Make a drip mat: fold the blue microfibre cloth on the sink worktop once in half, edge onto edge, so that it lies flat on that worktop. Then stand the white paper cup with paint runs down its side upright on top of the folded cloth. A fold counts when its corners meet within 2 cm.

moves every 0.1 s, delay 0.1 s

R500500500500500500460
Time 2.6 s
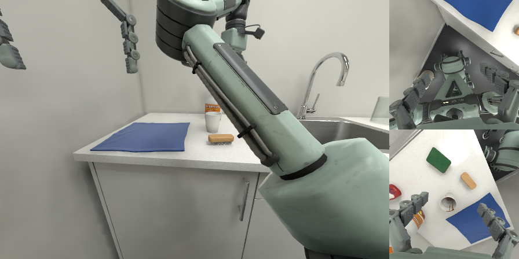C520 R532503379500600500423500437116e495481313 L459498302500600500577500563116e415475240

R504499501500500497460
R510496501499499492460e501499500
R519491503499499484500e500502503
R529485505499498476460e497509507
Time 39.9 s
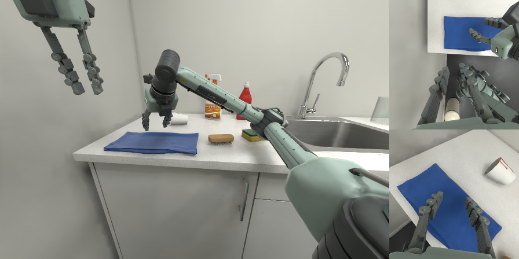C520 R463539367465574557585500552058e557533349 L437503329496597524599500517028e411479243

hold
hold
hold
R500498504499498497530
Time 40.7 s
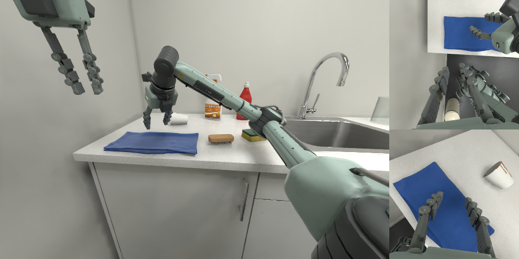C520 R463537372470579553580490560060e554530349 L437503329496597524599500517028e411479243

R503489526498487480500e485473499
R504489528498487480500e486470497
R504492529499487480500e486468495
R505494529499487480500e482472495
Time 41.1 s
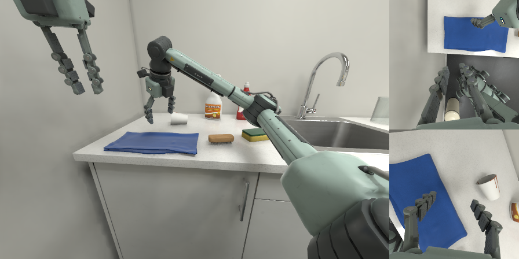C520 R465532383486588545560471574088e547517348 L437503329496597524599500517028e411479243

R505495530499487480500e478475495
R505497530499486480500e477478494
R504499530499486480500e474484494
R504501531499487480500
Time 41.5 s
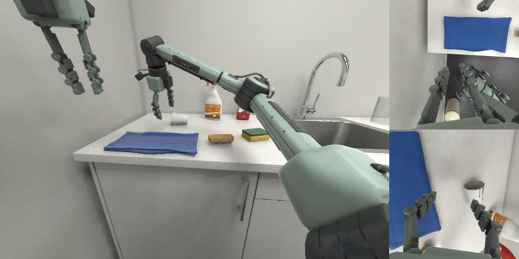C520 R467530397505591541532459585088e536508345 L437503329496597524599500517028e412479243

R503502531499487480500
R503504528500488481500
R503505524500489484500
R503505520500493490500
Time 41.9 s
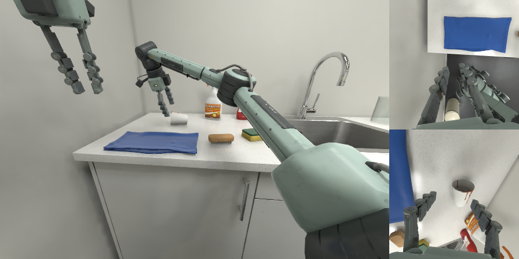C520 R469531408521589541506457590088e525506344 L437503329496597524599500517028e412479243

R502504516501497495500
R500503509
hold
R500500500501499500500
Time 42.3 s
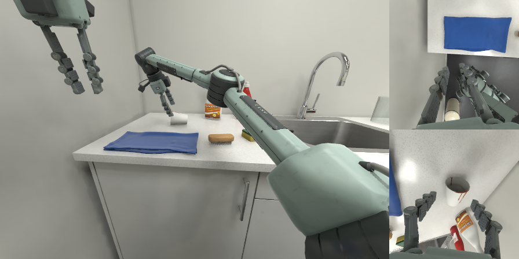C520 R470533415527586542496457590088e519506342 L437503329496597524599500517028e412479243

hold
hold
hold
hold
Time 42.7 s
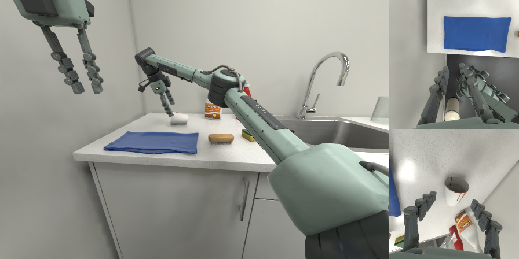C520 R470533415527586543495456590088e520506343 L437503329496597524599500517028e412479243

hold
hold
hold
hold
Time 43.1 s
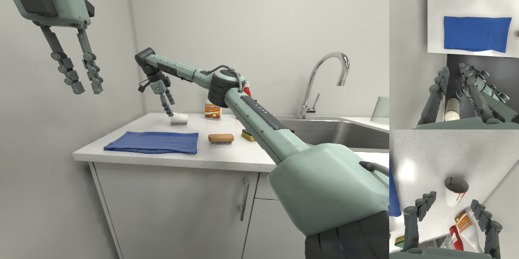C520 R470533415527586543495456590088e520506343 L437503329496597524599500517028e412479243

hold
hold
hold
hold
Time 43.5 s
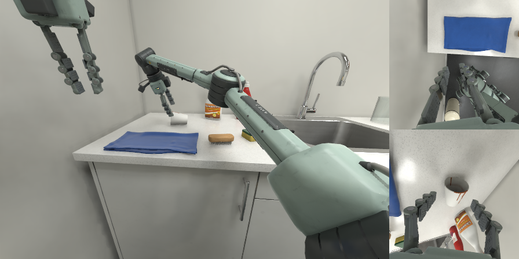C520 R470533415527586543495456590088e520506343 L437503329496597524599500517028e412479243

hold
hold
hold
hold
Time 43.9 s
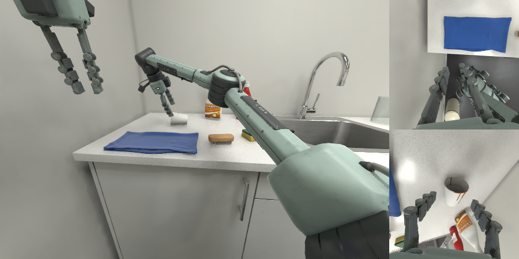C520 R470533415527586543495456590088e520506343 L437503329496597524599500517028e412479243

hold
hold
hold
hold
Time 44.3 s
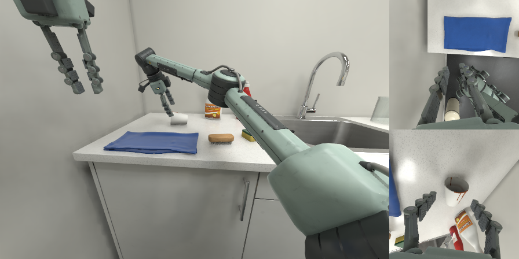C520 R470533415527586543495456590088e520506343 L437503329496597524599500517028e412479243

hold
R502505505497500500500
R505511510495500499500
R507517515492500499500
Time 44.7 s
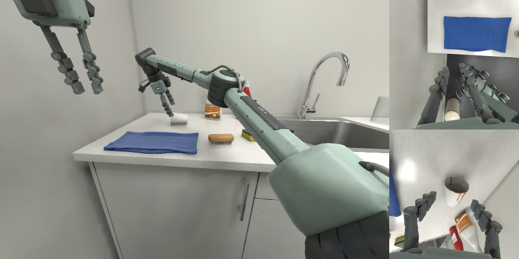C520 R470534416527587540495459591088e517507343 L437503329496597524599500517028e412479243

R508520516491499499500
R508524514494499499500
R508525512
R507522509500500500500
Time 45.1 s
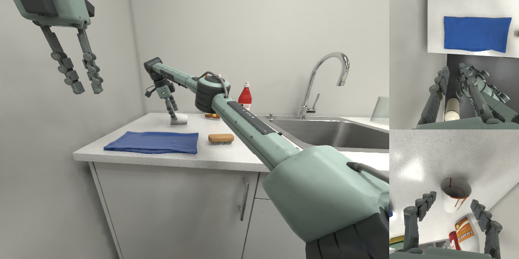C520 R474544422528591531494469595088e511512342 L437503329496597524599500517028e412479243

R506516506
R503508503
R500502501
hold
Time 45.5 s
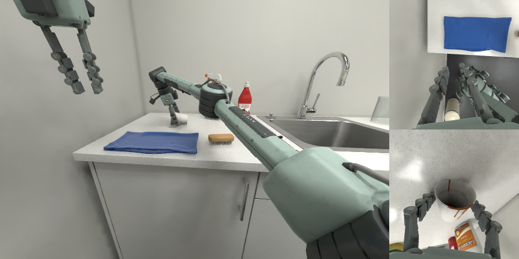C520 R476549425528591531494469595088e513514343 L437503329496597524599500517028e412479243

R500500500
R500500500500500500467
hold
hold
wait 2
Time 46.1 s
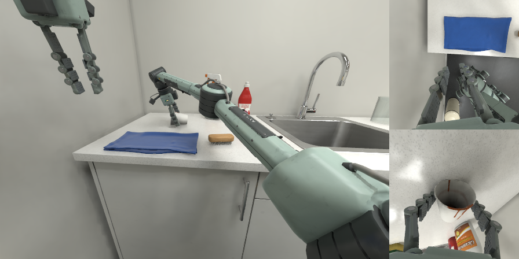C520 R476549425528591531494469595079e513514343 L437503329496597524599500517028e412479243

hold
hold
hold
hold
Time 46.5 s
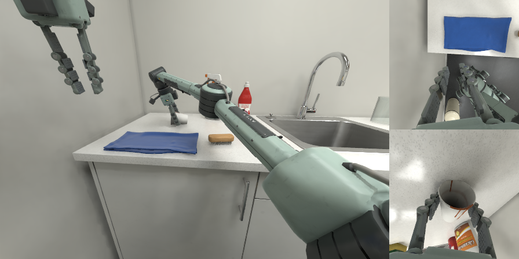C520 R476549425528591531494469595060e513514343 L437503329496597524599500517028e412479243

hold
hold
R500493497
R500485493500500501496
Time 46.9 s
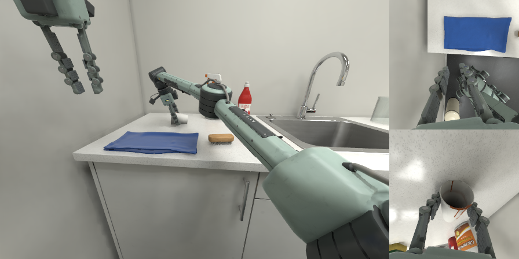C520 R476549425528591531494469595057e513514343 L437503329496597524599500517028e412479243

R499477489501501506500
R499474487501503511500
R498474484502505517500
R496477480502507522500
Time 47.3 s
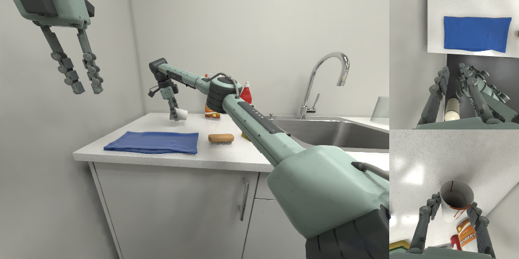C520 R475539420518593533501467594057e526509345 L437503329496597524599500517028e412479243

R496480475502507525500
R496484472503507525500
R495488471503507525500
R494492470502506525500
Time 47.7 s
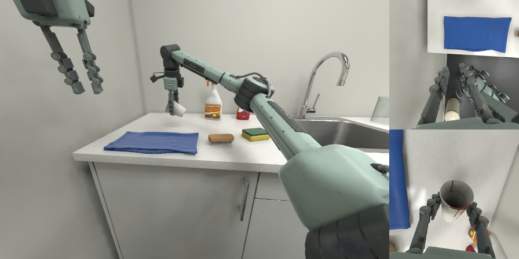C520 R473531408488592538523465591056e549513346 L437503329496597524599500517028e412479243

R494494469502506525500
R494494469502507525500
R494494468502507525500
R494494468503506524500
